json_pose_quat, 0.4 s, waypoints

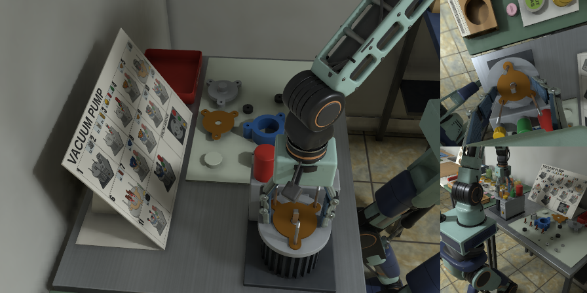R 436 143 144, 0 0 -100, 98 -18 0, 91. Base. Camera 602 641 873, -4 -68 -73, -100 9 -2
{"arm": {"position": [0.436, 0.143, 0.144], "rotation": [0.001, -0.770, -0.639, 0.001], "gripper": 0.091}, "base": [0.000, 0.000, 0.000]}

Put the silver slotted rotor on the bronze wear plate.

{"arm": {"position": [0.437, 0.142, 0.213]}}
